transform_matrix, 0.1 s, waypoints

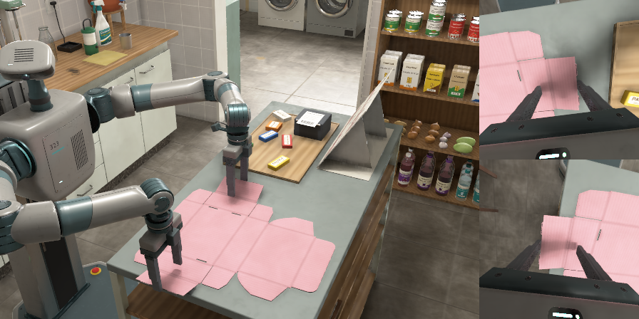R 624 -233 36, 0 4 -100, 1 100 4, 92. L 628 216 36, 0 -3 -100, 0 100 -3, 92. Base. Camera 1211 -1043 992, -35 77 -52, 91 41 -1
right matrix: -1.000 0.012 0.002 0.624 0.012 0.999 0.036 -0.233 -0.001 0.036 -0.999 0.036; gripper: 0.092
left matrix: -1.000 0.001 0.001 0.628 0.001 1.000 -0.031 0.216 -0.001 -0.031 -1.000 0.036; gripper: 0.092
base: 0.000 0.000 0.000

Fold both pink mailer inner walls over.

right matrix: -1.000 0.002 -0.004 0.625 0.002 0.998 0.058 -0.210 0.004 0.058 -0.998 0.064; gripper: 0.090
left matrix: -1.000 0.004 0.001 0.627 0.004 0.999 -0.052 0.191 -0.001 -0.052 -0.999 0.065; gripper: 0.090
base: 0.000 -0.001 0.000
